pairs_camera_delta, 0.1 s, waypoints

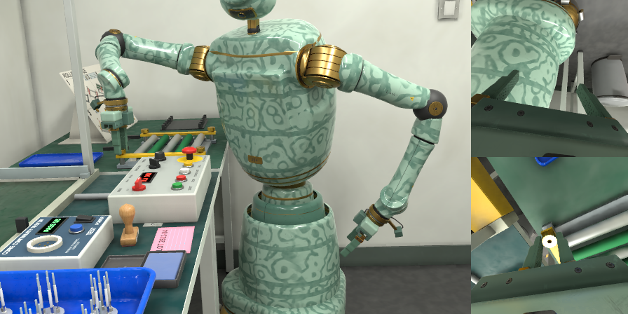R -344 -24 1517, 5 97 26, 29 -26 92, 26. L 354 274 1581, -55 71 43, -36 26 -89, 110. Base. Camera 1165, -4 -97 -25

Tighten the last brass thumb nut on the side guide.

R: position x=+0 y=+0 z=+0 rotation rx=-1.1 ry=-14.8 rz=-3.8 | L: position x=+0 y=+0 z=-1 | base forward=+0 left=+0 turn_left=+0.0
